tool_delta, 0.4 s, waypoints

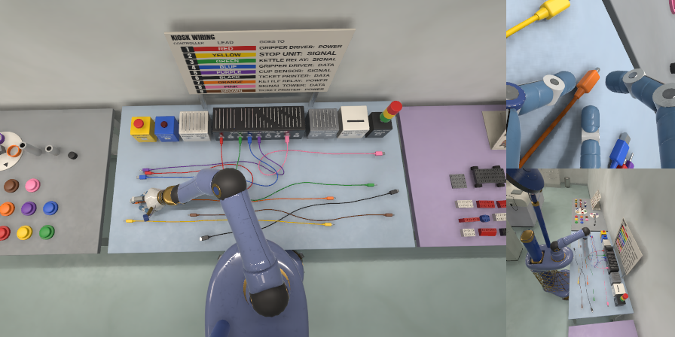R -468 1232 187, -81 59 -2, -31 -40 86, 31, tips 0 -24 147, 20 12 147, -21 12 147. Base. Camera 1264, 0 97 26, 100 0 0

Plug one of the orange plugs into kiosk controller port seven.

R496502530499499500495t500503499i498499500m503499500 B500500500
